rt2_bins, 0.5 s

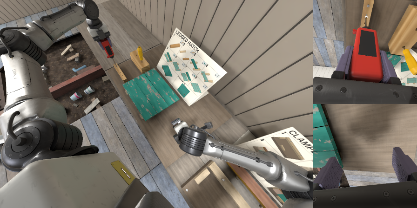R 336 -6 192, 25 19 -95, -24 -94 -25, 94. L 433 648 258, -4 -14 -99, 96 -27 0, 42. Base. Head 41 68. Camera 203 37 713, 28 25 -93, 66 -75 0

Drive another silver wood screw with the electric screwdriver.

0 128 128 128 128 128 128 1 140 92 161 128 128 128 171 128 128 128 128 128
